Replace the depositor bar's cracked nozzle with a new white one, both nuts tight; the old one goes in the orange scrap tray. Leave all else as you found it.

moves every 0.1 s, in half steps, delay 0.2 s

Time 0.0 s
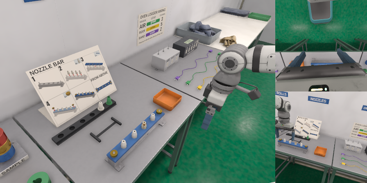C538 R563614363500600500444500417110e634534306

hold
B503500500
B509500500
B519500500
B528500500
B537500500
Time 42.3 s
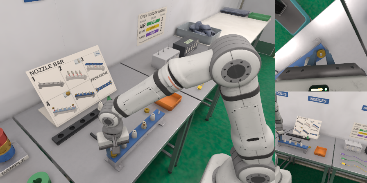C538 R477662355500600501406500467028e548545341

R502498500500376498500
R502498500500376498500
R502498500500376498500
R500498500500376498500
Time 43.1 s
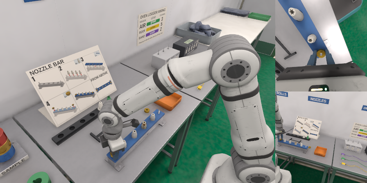C538 R476662355500600500546500411028e548545341

R500498502500378500500
R500498502500376500500
R500498500500376500500
R500498500500376500500
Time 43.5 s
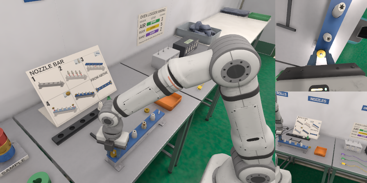C538 R476662354500600500597500475028e548545341

R500498502500376500500
R500498502500376500500
R500498502500384500514
R500498500500424500509
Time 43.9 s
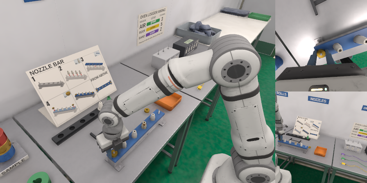C538 R477662354500600500576500565028e548545341

R500498500500468500500
hold
R500500500500508500500
R502500500500550500500
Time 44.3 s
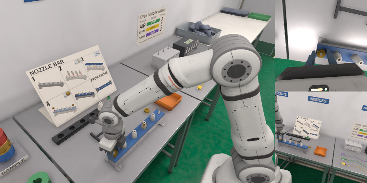C538 R477662354500600500540500592037e549545341

R502500500500596500500
R502500500500624500500
R500500500500630500500
R500500500500630500500
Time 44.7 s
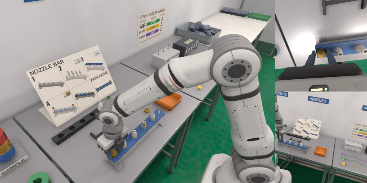C538 R477662354500600500574500567037e549545341

R500500500500630500500
R500500500500628500500
R500500500500628500500
R500500500500630500500
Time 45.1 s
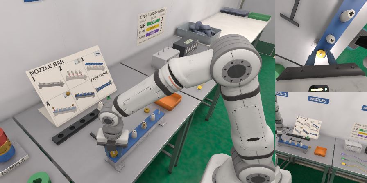C538 R476662354500600500599500484037e549545341

R500500500500630500500
R500500500500630500500
R500500498500630500500
R500500500500630500500
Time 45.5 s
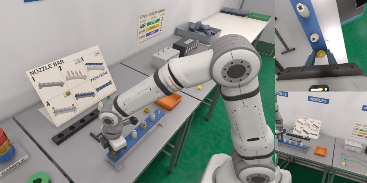C538 R476662355500600500550500413037e548545341

R500500500500630500500
R500500502500630500500
R500500500500630500500
R500498500500628500500
